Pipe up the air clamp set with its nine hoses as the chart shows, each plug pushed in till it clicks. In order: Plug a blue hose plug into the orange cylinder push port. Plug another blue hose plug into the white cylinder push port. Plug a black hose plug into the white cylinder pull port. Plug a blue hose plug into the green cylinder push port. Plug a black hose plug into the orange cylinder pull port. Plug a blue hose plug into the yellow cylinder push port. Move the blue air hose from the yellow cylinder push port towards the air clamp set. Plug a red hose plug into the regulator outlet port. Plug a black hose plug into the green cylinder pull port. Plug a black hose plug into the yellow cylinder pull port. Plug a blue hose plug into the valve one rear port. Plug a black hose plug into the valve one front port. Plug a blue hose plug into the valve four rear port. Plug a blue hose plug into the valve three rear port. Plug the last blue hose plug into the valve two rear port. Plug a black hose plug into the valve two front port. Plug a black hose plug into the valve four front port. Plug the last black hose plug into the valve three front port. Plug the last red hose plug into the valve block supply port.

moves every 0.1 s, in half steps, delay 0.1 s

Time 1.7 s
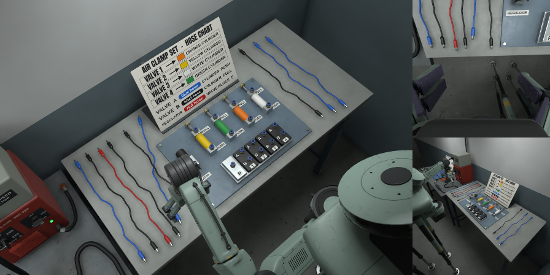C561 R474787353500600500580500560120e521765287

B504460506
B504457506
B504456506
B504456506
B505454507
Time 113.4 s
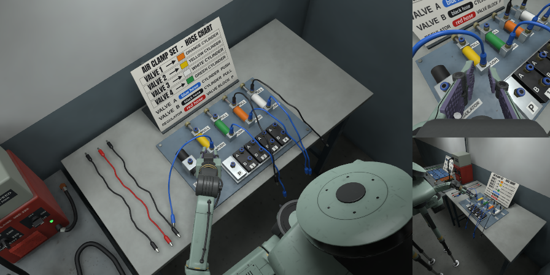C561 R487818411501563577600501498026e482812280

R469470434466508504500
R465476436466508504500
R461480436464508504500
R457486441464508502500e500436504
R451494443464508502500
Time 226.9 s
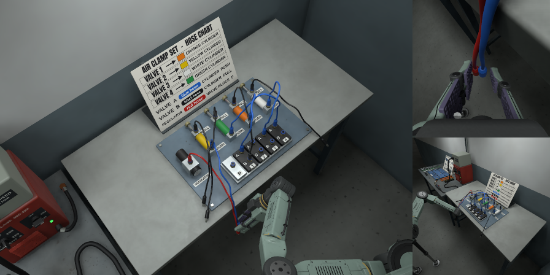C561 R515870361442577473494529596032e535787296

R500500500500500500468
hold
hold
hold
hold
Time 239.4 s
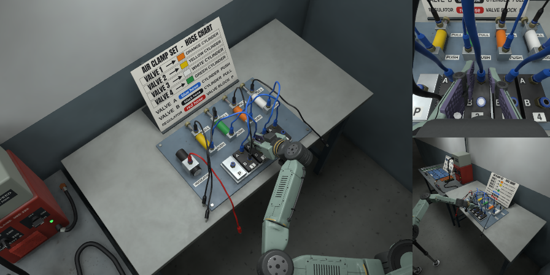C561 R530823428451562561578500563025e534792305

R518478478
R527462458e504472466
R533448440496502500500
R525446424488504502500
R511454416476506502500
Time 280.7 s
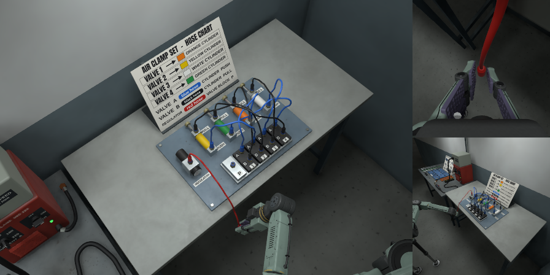C561 R517874360447585496519517597016e539809273

hold
hold
hold
hold
hold
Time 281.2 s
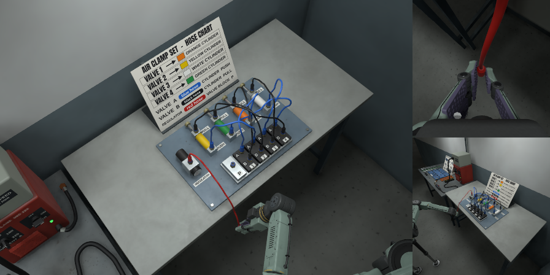C561 R517874360447585496519517597014e539809273

R506476492e502482492
R514450484e504466482
R518420482502504500500
R518406486502510500500
R516396494506516500500e516452462
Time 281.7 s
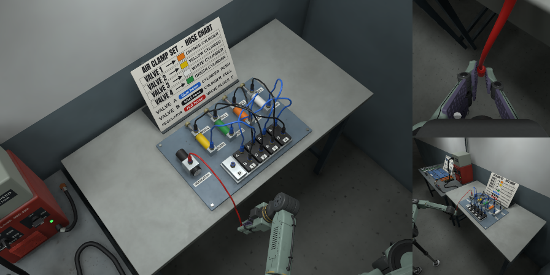C561 R519865357447585497520516597013e540803270

R514390498508520500500e521450458
R512390504510524500500e523456458
R510390510510526502500e522464464
R504392518510526504500e516468478
R502396530510526504500e508470492
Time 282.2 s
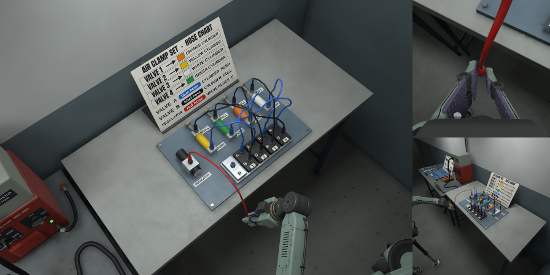C561 R522839357448584511536510593013e545791259

R497400546510526504500e498472510
R493408560510526504500e488478526
R489422578512526506500e481484542
R485438588512524506500e477490550
R479452598512524508500e473496558
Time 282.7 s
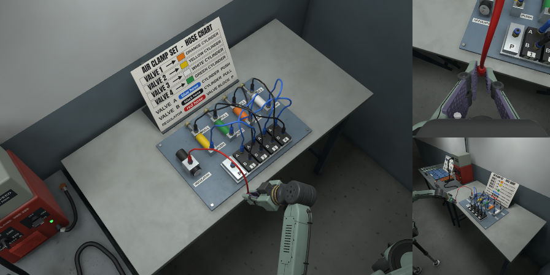C561 R522813368450581530556504583013e544785263

R475464602512524508500e475502558
R469482604512526510500e475514560
R463502598512524510500e479526552
R463538576510518508500e482542536
R465566552508510506500e488550520
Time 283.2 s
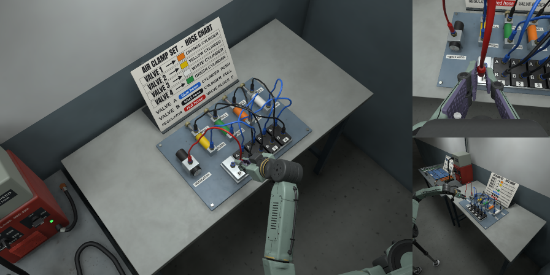C561 R515804397455573550574500567013e538786280

R478572526
R490560508502502502500
R498534502
R500512500
hold
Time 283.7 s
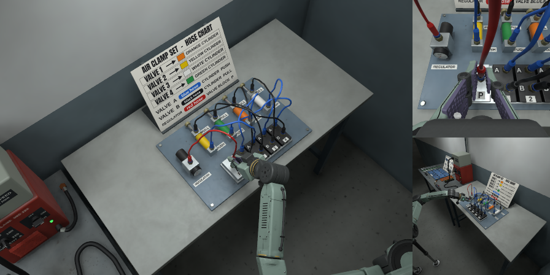C561 R510818404455570555578500563013e536796282

R500502498
hold
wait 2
R498502498
hold
hold
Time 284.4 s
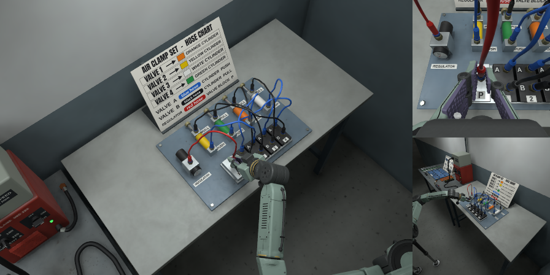C561 R511818404455570555578500563013e536796282

hold
hold
R500502502500500498500
R500506502
R500506502
R500508502
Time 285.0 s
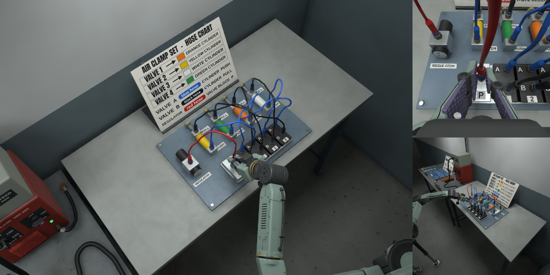C561 R510819404456571555578499563013e536797282

R502508502
R500510502
R500510500
R500510500
R500510500
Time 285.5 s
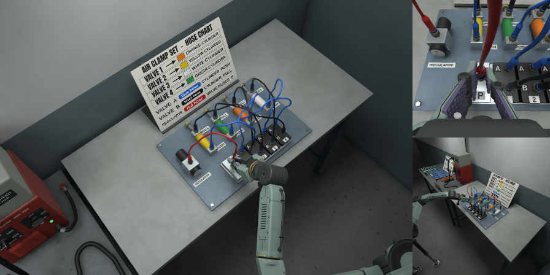C561 R510822404456571555578499563013e536798282

R500510500
R500512500500500498500
R500514502
R500514502
R500516502e500500498
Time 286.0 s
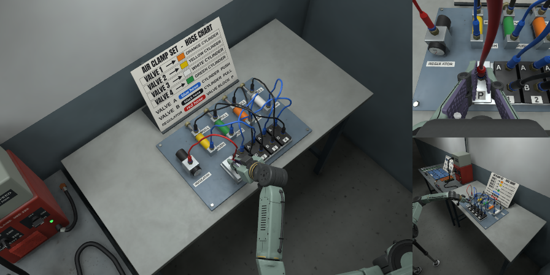C561 R510823404456570556578499563013e536800282

R500518502
R500520502
R500524502
R500522502
R500524502
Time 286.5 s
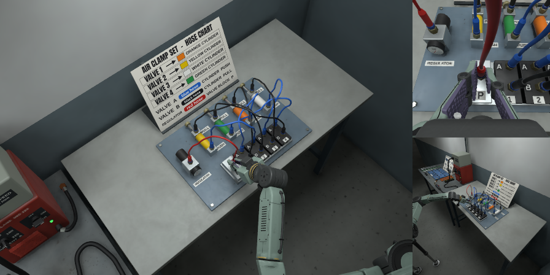C561 R510825404455570556578499563013e536800282

R500528502
R498502502498500498500
R500500502
hold
hold
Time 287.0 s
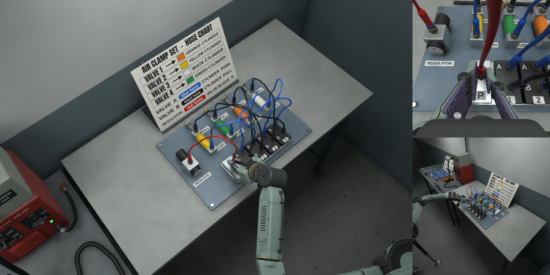C561 R510825404456570556578499563013e536800282

hold
hold
R500496500498500498500
hold
R502494500
hold
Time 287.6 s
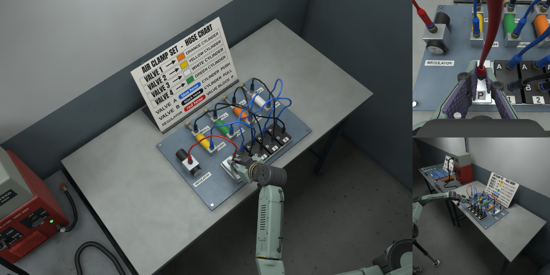C561 R510825405456571555577499563013e536800282

hold
R500500500500500500500
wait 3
R500500500500500500514
R500500500500500500512
hold
